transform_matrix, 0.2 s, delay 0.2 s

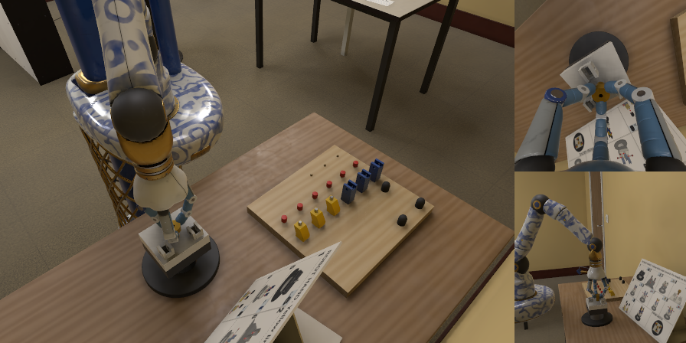R 439 -163 134, 0 1 -100, 87 50 0, 19, tips 0 -16 145, 16 6 146, -15 11 146. Base. Camera 873 -322 704, -54 45 -71, 66 75 -2
matrix: -0.496 0.869 -0.002 0.439 0.869 0.496 0.005 -0.163 0.006 0.001 -1.000 0.134; gripper: 0.019; thumb: 0.000 -0.016 0.145; index: 0.016 0.006 0.146; middle: -0.015 0.011 0.146
base: 0.000 0.000 0.000

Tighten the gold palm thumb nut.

matrix: 0.197 0.980 -0.005 0.438 0.980 -0.197 0.008 -0.163 0.007 -0.006 -1.000 0.136; gripper: 0.005; thumb: 0.000 0.008 0.131; index: -0.018 -0.007 0.121; middle: 0.015 -0.010 0.120
